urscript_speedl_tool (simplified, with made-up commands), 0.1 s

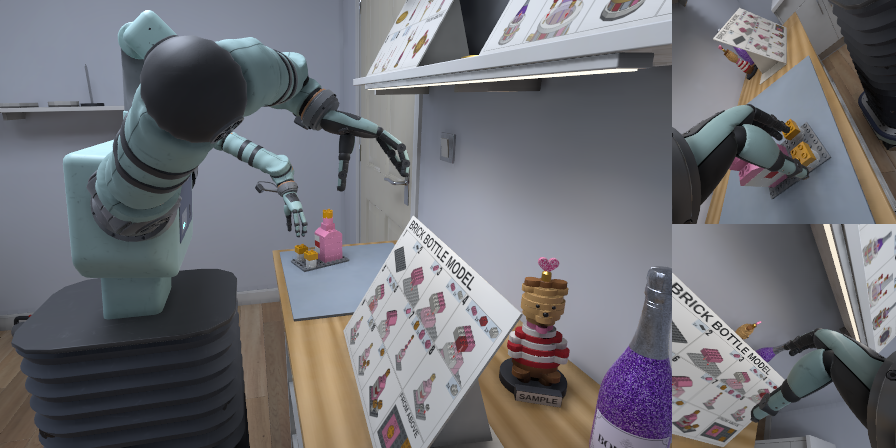R 54 120 643, 21 95 -24, 97 -24 -7, 81, tips 13 -10 103, 18 89 104, 3 89 105. L -135 391 1239, 0 100 0, -58 -1 81, 53, tips 12 -8 107, 19 -73 108, 1 -73 108. Base. Camera 504, 0 29 96, 100 2 0

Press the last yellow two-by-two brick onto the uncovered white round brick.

right: speedl(in_tool([0.000, 0.000, 0.000, 0.00, 0.00, 0.00]), a=5)
right: rq_move(0)
right: set_thumb([0.000, 0.000, 0.000])
right: set_index([0.000, 0.000, 0.000])
right: set_middle([0.000, 0.000, 0.000])
left: speedl(in_tool([0.017, 0.064, -0.033, 0.00, 0.00, -0.58]), a=5)
left: rq_move(0)
left: set_thumb([0.000, 0.000, 0.000])
left: set_index([0.000, -0.025, -0.003])
left: set_middle([0.000, -0.009, 0.002])
set_base([0.000, 0.000, 0.00])
